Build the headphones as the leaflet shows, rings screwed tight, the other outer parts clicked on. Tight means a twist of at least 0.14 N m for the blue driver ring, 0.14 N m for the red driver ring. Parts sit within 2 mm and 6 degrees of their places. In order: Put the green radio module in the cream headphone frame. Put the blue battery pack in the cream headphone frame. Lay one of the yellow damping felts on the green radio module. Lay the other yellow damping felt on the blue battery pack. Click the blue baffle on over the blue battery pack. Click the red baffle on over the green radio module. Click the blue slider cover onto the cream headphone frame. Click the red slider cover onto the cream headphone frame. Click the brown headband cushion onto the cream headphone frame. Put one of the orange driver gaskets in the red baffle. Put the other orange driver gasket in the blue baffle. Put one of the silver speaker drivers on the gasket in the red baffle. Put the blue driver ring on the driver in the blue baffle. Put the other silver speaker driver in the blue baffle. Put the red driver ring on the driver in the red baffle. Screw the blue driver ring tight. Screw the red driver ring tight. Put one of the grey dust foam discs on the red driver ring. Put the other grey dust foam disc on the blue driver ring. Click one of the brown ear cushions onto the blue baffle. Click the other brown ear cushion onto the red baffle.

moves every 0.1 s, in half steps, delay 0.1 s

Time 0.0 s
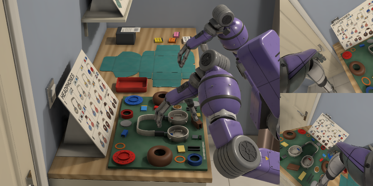C529 R554688645500600500400500493096t515488623i521606624m504606625r487607622e614702665 L527684535500600500600500507096t515512623i521394624m504394625r487393622e561675472

hold
B500499500
B499496499
B497491497
B496486495
B495481494
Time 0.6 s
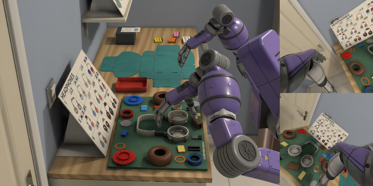C529 R554688647500600500400500494096t515488623i521606624m504606625r487607622e615702666 L527684536500600500600500507096t515512623i521394624m504394625r487393622e561675474

B494477494
B492473493
B491470491
B491467490
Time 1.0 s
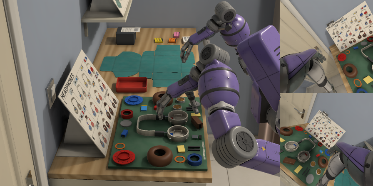C529 R558688658500600500400500495096t515488623i521606624m504606625r487607622e619702676 L529684548500600500600500505096t515512623i521394624m504394625r487393622e562675485

B490464489
B489463489
B489462489
B489461488
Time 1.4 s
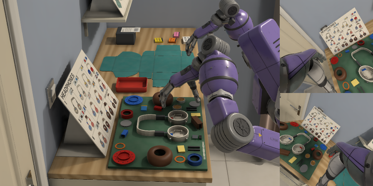C529 R565688675500600500400500498096t515488623i521606624m504606625r487607622e626702692 L533684566500600500600500502096t515512623i521394624m504394625r487393622e564675502

B489460488
B489462489
B489462489
B489463489
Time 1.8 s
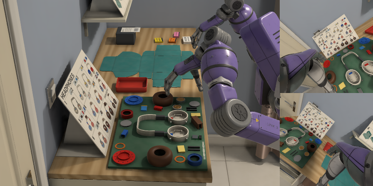C529 R573688695500600500400500502096t515488623i521606624m504606625r487607622e635702709 L538684587500600500600500498096t515512623i521394624m504394625r487393622e566675522

B490466490
B491469491
B492472491
B494476492
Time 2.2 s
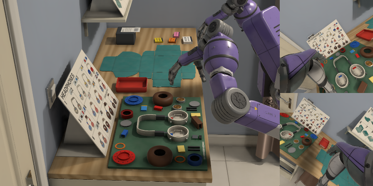C529 R581688711500600500400500505096t515488623i521606624m504606625r487607622e643702724 L542684605500600500600500495096t515512623i521394624m504394625r487393622e569675539

B495480494
B496484496
B497489497
B498493498
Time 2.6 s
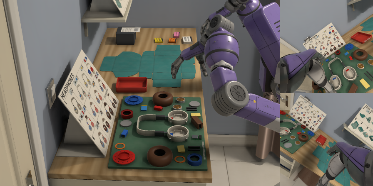C529 R586688722500600500400500507096t515488623i521606624m504606625r487607622e648702733 L545684616500600500600500493096t515512623i521394624m504394625r487393622e571675549

hold
hold
hold
hold
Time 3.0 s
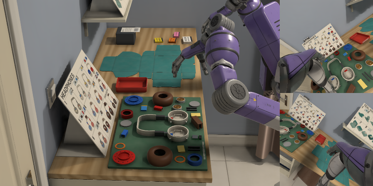C529 R587688723500600500400500507096t515488623i521606624m504606625r487607622e649702734 L546684618500600500600500493096t515512623i521394624m504394625r487393622e571675551

Li499500500m500513500r500505501
Li497500500m500539491r500528499
Li495500500m501557468r501560478
Li495500500m502547453r502559452
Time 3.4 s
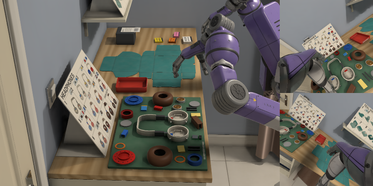C529 R587688723500600500400500507096t515488623i521606624m504606625r487607622e649702734 L546684617500600500600500493095t515512623i520394624m504409625r487402623e571675551

Lm502524459r504535447
Lr502508469
Lr500501491
Lr500500496
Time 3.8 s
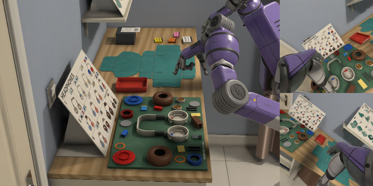C529 R587688723500600500400500507096t515488623i521606624m504606625r487607622e649702734 L546684617500600500600500493072t515512623i515395624m506456576r490460570e571675551

hold
Ri499500500m500496500
Ri497500500m500476497r500484501
Ri496500500m501449480r500456492
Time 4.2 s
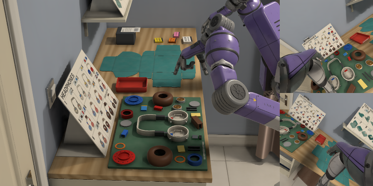C529 R587688723500600500400500507096t515488623i521606624m504606625r487607622e649702734 L546684617500600500600500493072t515512623i515395624m506457575r490460566e571675551

Ri495500500m502445456r502437465
Rm502465456r503451448
Rm501487472r502477457
hold
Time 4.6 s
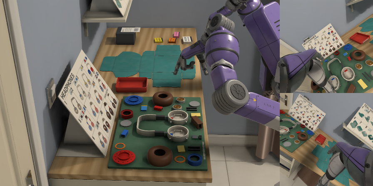C529 R587688723500600500400500507073t515488623i516605624m506546587r489543591e649702734 L546684617500600500600500493072t515512623i515395624m506457575r490460566e571675551

Rm500499495r500500492
Rr500501495
hold
hold
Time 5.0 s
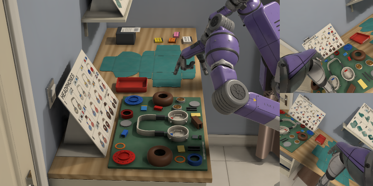C529 R587688723500600500400500507072t515488623i515605624m506544575r490540567e649702734 L546684617500600500600500493072t515512623i515395624m506457575r490460566e571675551

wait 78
R491504492t500505502i500489502 L501504497500504500500t500495502i500511502
R482510485t500511502i500483502 L501510496500510500500t500489502i500517502e503500482
R475512477t500511501i500484501 L502514493500514500500t500489501i500516501
R472512473t500512500i500489500 L502514493500514500500t500488500i500511500e505502471
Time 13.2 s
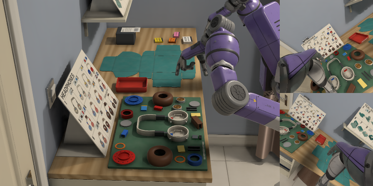C529 R585689722500600500400500507062t515492624i515596626m506544574r490540566e649701734 L546685617500600500599500490062t515508624i515404626m506457575r490460566e571675549

R465514472t500510500i500489500 L502518493500518500500t500490500i500511500e508500468
R460520469500498500500t500511500i500489500 L501520491500520500500t500489500i500512500e511498463
R456520464t500512500i500496500 L503522489500522500500t500488500i500506500e509502459
R453520461t500510500i500496500 L504522488502524499500t500490500i500505500e511504456
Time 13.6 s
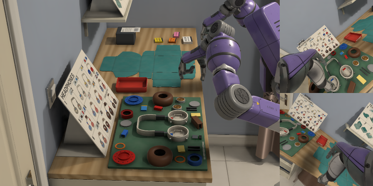C529 R578692716500600500400500506041t515506625i515580626m506544574r490540566e648699734 L546689616500600500597500478040t515494625i515420626m506457575r490460566e572675543

R448524458t500502500i500495500 L506526485502526499500t500502500i500502500
R446526459t501514498i502479496m500500498r500500498 L506524485500526500500t500492499i501514498m500500498r500500499
R443526456499498503500t500501500i500499500m500499500r501500500 L506526487500528500500t500500499i500501500m500500499r500501500
R442524454t500508499i500495499m500499500 L506528487500528500500t500496500
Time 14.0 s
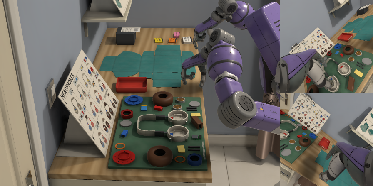C529 R568697708501600501400501506027t515516625i516572625m506544574r490540565e645693733 L547694613500600500592500460031t515487625i515427625m506457574r490460566e574678535

R440526453t499496500i499511501m500500501r500500501 L504532486499530498500t499498500m500500501
R439528451 L502532487499530498500t500498500
R439528451500498500500i499506501 L502532487500532500500t500498500r500499500
R439526451 L504532486500532500500
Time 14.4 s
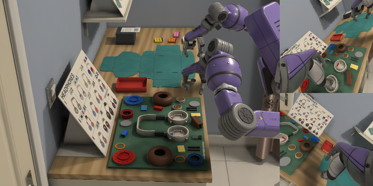C529 R555703698500600500400500505025t515519624i516574625m506543574r490540566e640684730 L548700610500600500581500442026t515482624i515425626m506457574r490460566e573686529

R436528448 L506534485502532499500
R434530448 L505534484502532499500
R432530449499498503500 L505534484500532500500
R433528451 L506532485500532500500
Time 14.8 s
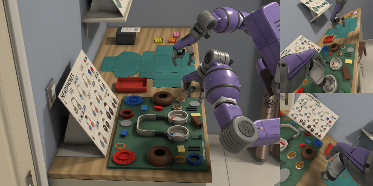C529 R542709687501600500400501504028t515517624i515576626m506544574r490540566e630675725 L549707607500600500566500425026t515482624i515425626m506457574r490460566e574694523

R434528448e435480463 L506532485499532498500
R434528448 L505532484499530498500
R437528449 L505530484500530500500
R442524452 L506528485500530500500
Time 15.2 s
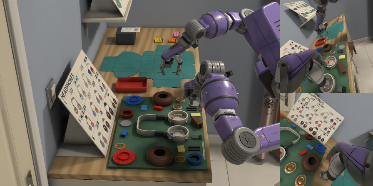C529 R528715677501600500400501503028t515517624i515576626m506544574r490540566e616670717 L551714604500600500547500412026t515482624i515425626m506457574r490459566e575701518

R444524453501498502500 L504528488500528500500
R445524455 L504528488500526500500
R446524457e447508461 L504528488500526500500
R451520461e450522470 L503524489499524498500
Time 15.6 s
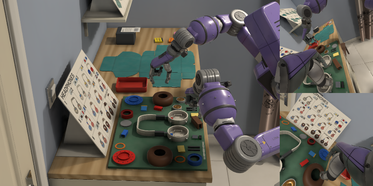C529 R516720667501600500400501502028t515517624i515576626m506544574r490540566e604668707 L552720601499600500528500404026t515482624i515425626m506457574r490459566e577707516

R456520464e452532476 L503522491499522498500
R460520469 L502520493500520500500
R463518470498498501500e464522474 L504520492500518500500
R467516471e469524477 L504518492500518500500
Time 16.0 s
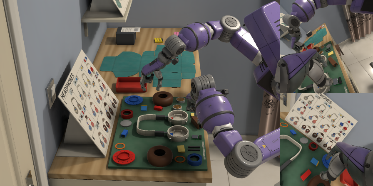C529 R507724660500600500400500502028t515517624i515576626m506544574r490540566e594673701 L552724599500600500512500401026t515482624i515425626m506457574r490459566e577710515

R472514478e470538485 L502514493500514500500
R478512484501500502500e471550495 L501510496500512500500
R487506492 L501506497
R495502497
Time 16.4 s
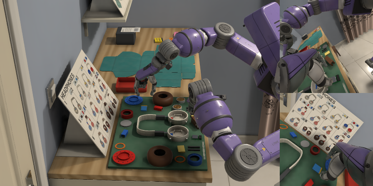C529 R501727655500600500400500501028t515517624i515576626m506544574r490540566e587681698 L553727598500600500501500400026t515482624i515425626m506457574r490459566e578713514

hold
hold
L499508498500504500500
L499518498500508500500
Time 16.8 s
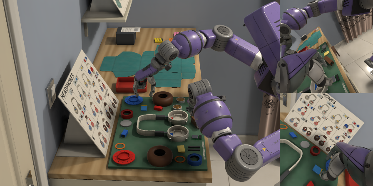C529 R500727654500600500400500501028t515517624i515576626m506544574r490540566e587682698 L553728597500600500500500400026t515482624i515425626m506457574r490459566e578713514

L499528496500512500500
L497532497500514500500
L496538495500514500500
L497540497500510500500
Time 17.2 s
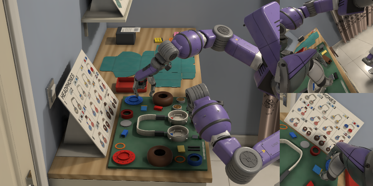C529 R500727654500600500400500501028t515517624i515576626m506544574r490540566e587682698 L553733597500600500492500400026t515482624i515425626m506457574r490459566e578716514

L497540499500506500500
L498532501
L500520500
hold
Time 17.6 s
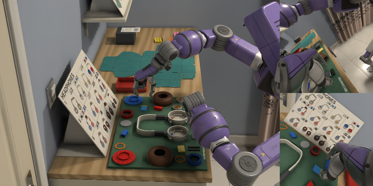C529 R500727654500600500400500501028t515517624i515576626m506544574r490540566e587682698 L552740596500600500487500401026t515482624i515425626m506457574r490459566e579720514

hold
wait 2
L499502503
L498504501
L500504500
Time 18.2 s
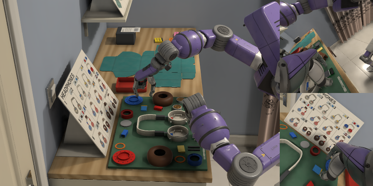C529 R500727654500600500400500501028t515517624i515576626m506544574r490540566e587682698 L552742597500600500487500401026t515482624i515425626m506457574r490459566e579721514

L500504500
L500504500
L500504500
L502504499
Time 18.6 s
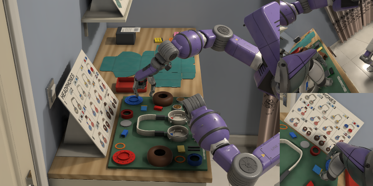C529 R500727654500600500400500501028t515517624i515576626m506544574r490540566e587682698 L552742597500600500487500401026t515482624i515425626m506457574r490459566e579721514

L502504499
L500500500
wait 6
L498500501
hold
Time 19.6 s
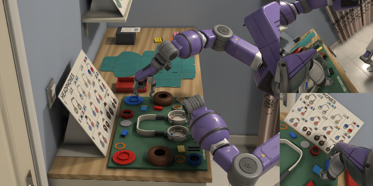C529 R500727654500600500400500501028t515517624i515576626m506544574r490540566e587682698 L552743597500600500487500401026t515482624i515425626m506457574r490459566e579722514

hold
hold
Lt500495500i500505500
hold
Li500506500
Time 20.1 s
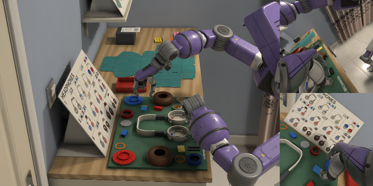C529 R500727654500600500400500501028t515517624i515576626m506544574r490540566e587682698 L552743597500600500487500401023t515480624i515427626m506457574r490459566e579722514

Lt500496500i500506500
Lt500496500i500506500
Lt500496500i500506500
Lt500496500i500507500
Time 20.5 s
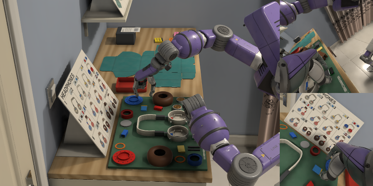C529 R500727654500600500400500501028t515517624i515576626m506544574r490540566e587682698 L552743597500600500487500401015t515475624i515433626m506457574r490459566e579722514

Lt500496500i501507500
Lt500498500
Lt500496499i501507498r500500499
Lt500492497i501511496m500500497r500500497
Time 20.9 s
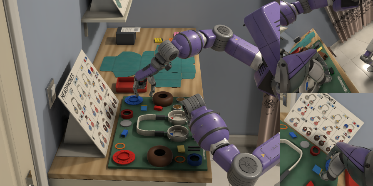C529 R500727654500600500400500501028t515517624i515576626m506544574r490540566e587682698 L552743597500600500487500401012t515473625i516436627m506457574r490459566e579722514

L499502498t501488496i502513495
Lm500500497r500500497
Lt501489498i501510497m500500497r500500497
Lt501493499i501508498m500500497
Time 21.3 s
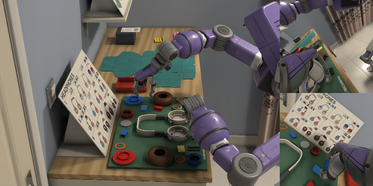C529 R500727654500600500400500501028t515517624i515576626m506544574r490540566e587682698 L552743597500600500487500401010t515472624i516438625m506456571r490459563e579722514

Lm500500497r500500497
hold
L500498500
L500492500
L500488500
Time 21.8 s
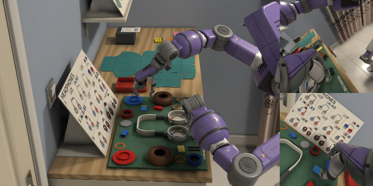C529 R500727654500600500400500501028t515517624i515576626m506544574r490540566e587682698 L552742597500600500487500401011t515472624i516437626m507456568r490459559e579721514

L498488501t500495499i501507498m500500499r500499500
L498488501t500493498i500507498
Lt501491498i501507498m500499498r500499499
Lt502489497i501508498m500499498r500499498
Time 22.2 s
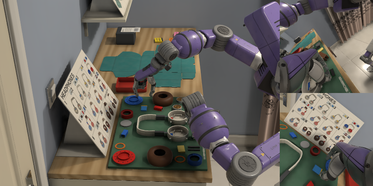C529 R500727654500600500400500501028t515517624i515576626m506544574r490540566e587682698 L551740597500600500487500401006t515470624i516442625m507456567r490459559e579720514

Lm500499498
Lt502489497i501509497m500499498r500499498
Lt502488497m500500498
L502502499
